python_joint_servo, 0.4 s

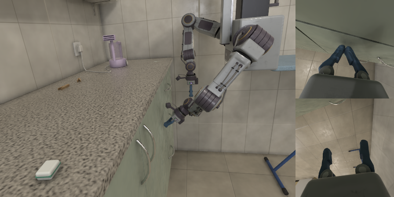R joints 120 20 16 131 25 9 -5, 263 -220 714, 0 -1 -100, 0 -100 1, 72. L joints 41 16 76 82 -28 66 -103, 403 35 613, 75 0 -66, 0 -100 0, 0. Torso joints 376. Base. Camera 272 999 1115, 21 -92 -33, -98 -20 -9
right.servo_j([2.094, 0.347, 0.288, 2.283, 0.434, 0.159, -0.083])
right.gripper.move(0.072)
left.servo_j([0.716, 0.277, 1.335, 1.438, -0.493, 1.151, -1.799])
left.gripper.move(0.000)
torso.move(0.376)
base.move(0.000, 0.000, 0.000)

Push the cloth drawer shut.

left.servo_j([0.712, 0.273, 1.377, 1.408, -0.448, 1.125, -1.792])
